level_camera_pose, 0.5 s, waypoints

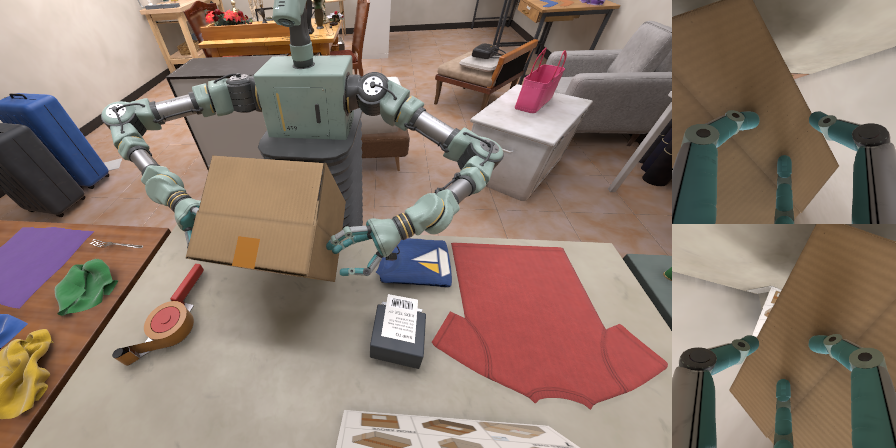R -342 555 514, 73 27 -63, 67 -45 58, 63, tips 0 -40 147, 34 20 146, -35 19 147. L -33 554 445, -93 28 -24, 35 45 -82, 63, tips 0 40 146, 34 -20 146, -35 -19 147. Base. Camera 1561, -5 71 70, 100 7 0
R414639379573527437567455558063t500500500i500500500m500500500 L492639361407528476535545418063t500500500i500500500m500500500 B500500500

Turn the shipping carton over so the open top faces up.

R415642380571543444569439539070i501505501m497507501 L490643363412543481544561434073t500500499i503496501m494493501
